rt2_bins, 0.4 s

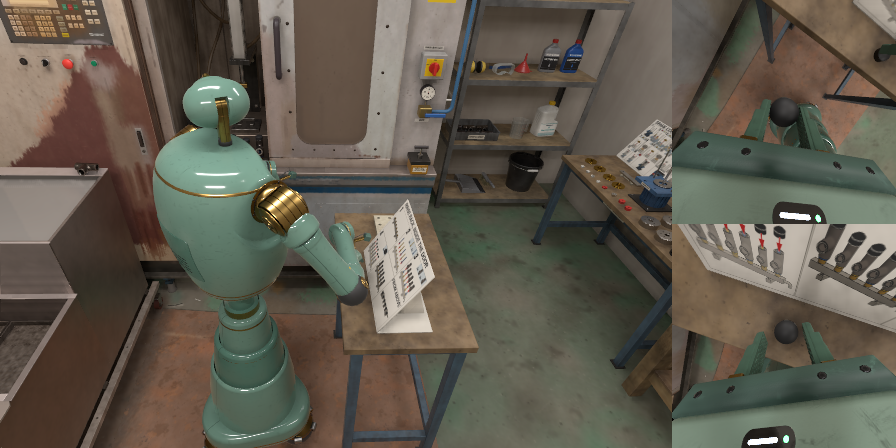R 396 -178 909, 33 -6 -94, -18 -98 0, 50. L 318 127 1045, 32 -13 -94, -37 -93 0, 37. Base. Camera -475 -931 1991, 57 56 -61, 72 -69 3

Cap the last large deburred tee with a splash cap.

0 128 127 126 128 128 128 139 128 128 128 128 128 128 193 128 128 128
